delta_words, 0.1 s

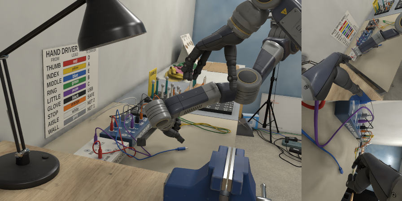R 134 452 1080, 71 64 29, -38 0 93, 9, tips 18 30 107, 18 64 108, 6 44 74, -10 40 66, -21 39 60. L 160 162 762, -5 100 -2, 70 2 -72, 96, tips 15 12 123, 21 -106 124, 4 -106 125, -13 -107 122, -28 -104 102. Base. Camera 500, 2 28 96, 100 -6 0

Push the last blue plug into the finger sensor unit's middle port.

R right 1 down 2 tipaway 0 close 1t501500499i500500500m500500500r500500500l500500500 L right 0 B500500500
